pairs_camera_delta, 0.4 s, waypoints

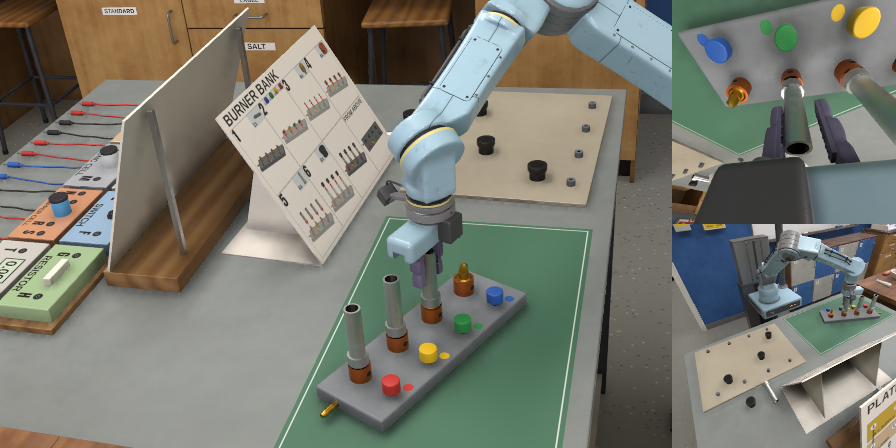R 140 60 1320, 11 85 52, -63 46 -62, 31. Base. Camera 860, -11 -85 -52

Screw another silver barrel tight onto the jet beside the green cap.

rotation rx=+0.0 ry=-0.1 rz=+0.0 grip=-19
